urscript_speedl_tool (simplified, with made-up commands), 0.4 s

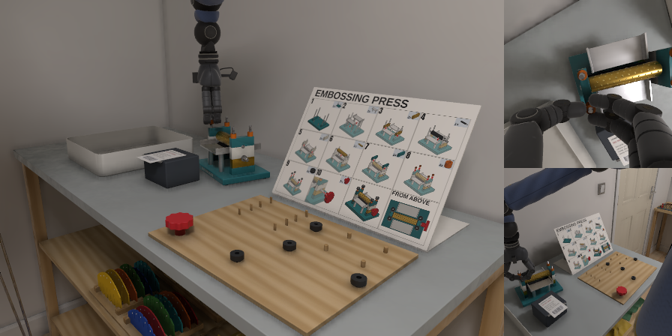R -124 249 1278, 2 100 -3, 19 -3 -98, 2, tips 0 -14 158, 15 10 160, -15 11 160. Base. Camera 389, 0 29 96, 100 0 0

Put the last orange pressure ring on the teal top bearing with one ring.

speedl(in_tool([0.002, -0.001, 0.026, 0.00, 0.00, 0.00]), a=5)
rq_move(255)
set_thumb([0.000, 0.000, 0.000])
set_index([0.000, 0.000, 0.000])
set_middle([0.000, 0.000, 0.000])
set_base([0.000, 0.000, 0.000])
